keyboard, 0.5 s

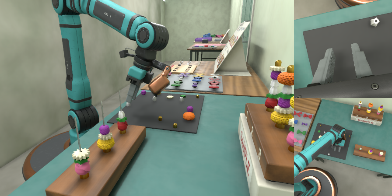R -65 233 698, -36 93 10, 30 1 95, 29. Camera 301, -1 32 95, 100 4 0

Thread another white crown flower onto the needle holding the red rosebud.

> a15 f6 w55
